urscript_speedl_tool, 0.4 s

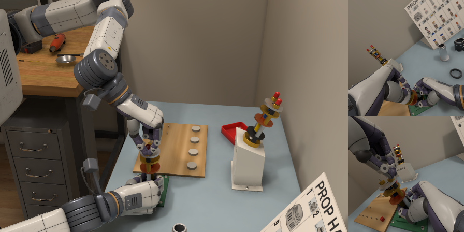R -57 611 744, 15 36 92, 99 -12 -12, 8, tips 22 30 124, 17 63 125, 6 43 72, -10 40 65, -21 39 58. L -60 507 722, 3 100 0, -99 3 11, 0, tips 16 -43 123, 17 -53 124, 7 -45 63, -10 -43 56, -22 -42 51. Base. Camera 1475, 0 50 87, 100 -1 0

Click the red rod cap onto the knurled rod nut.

speedl(in_tool([0.000, 0.000, 0.000, 0.00, 0.00, 0.00]), a=5) # right
rq_move(233) # right
set_thumb([0.000, 0.000, 0.000]) # right
set_index([0.000, 0.000, 0.000]) # right
set_middle([0.000, 0.000, 0.000]) # right
set_ring([0.000, 0.000, 0.000]) # right
set_little([0.000, 0.000, 0.000]) # right
speedl(in_tool([0.001, -0.001, -0.001, 0.00, 0.00, 0.00]), a=5) # left
rq_move(255) # left
set_thumb([-0.001, 0.007, 0.004]) # left
set_index([-0.001, -0.006, 0.004]) # left
set_middle([-0.002, 0.003, 0.028]) # left
set_ring([0.000, 0.005, 0.023]) # left
set_little([0.001, 0.007, 0.020]) # left
set_base([0.000, 0.000, 0.000])
